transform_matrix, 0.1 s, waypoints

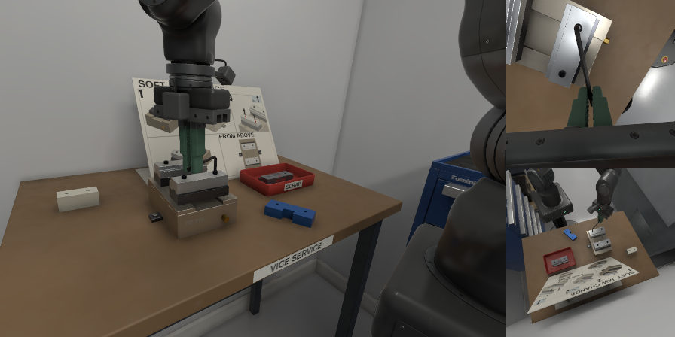R 464 187 137, -2 -1 -100, -96 -29 2, 5. Camera 133 419 265, 62 -72 -31, -74 -67 7
matrix: 0.285 -0.958 -0.021 0.464 -0.958 -0.285 -0.010 0.187 0.004 0.023 -1.000 0.137; gripper: 0.005

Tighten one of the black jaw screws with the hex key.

matrix: 0.234 -0.972 0.000 0.471 -0.972 -0.234 -0.001 0.191 0.001 0.000 -1.000 0.137; gripper: 0.000
